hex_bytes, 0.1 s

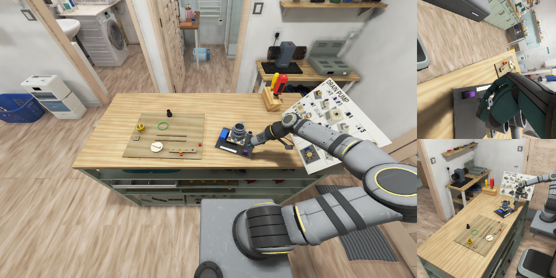R 217 589 406, 2 94 34, -98 9 -20, 0, tips 15 29 90, 16 46 92, 6 37 58. Base. Head 0 53. Camera 676, 0 80 60, 100 0 0

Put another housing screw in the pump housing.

7BB8517FF8047497D8FFC800800800800800800800800800800800800800800
